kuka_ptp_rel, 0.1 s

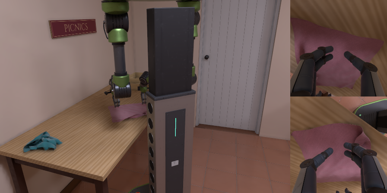R joints -32 -7 98 -29 -59 -132, 441 -52 79, 3 2 -100, -99 14 -3, 26, tips 0 -22 145, 12 21 147, -12 21 147. L joints -9 -9 100 -9 -50 -166, 475 171 79, 3 -1 -100, 100 3 3, 26, tips 0 22 145, 12 -21 146, -12 -21 146. Torso joints 788. Base. Camera -1118 542 726, 88 -34 -34, -38 -93 -3

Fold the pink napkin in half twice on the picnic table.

R: PTP_REL {A1 0.04, A2 0.47, A3 -2.01, A4 -0.26, A5 0.98, A6 0.65}
R: GRIP(26.5)
L: PTP_REL {A1 0.00, A2 0.48, A3 -2.10, A4 0.00, A5 1.26, A6 -0.32}
L: GRIP(26.5)
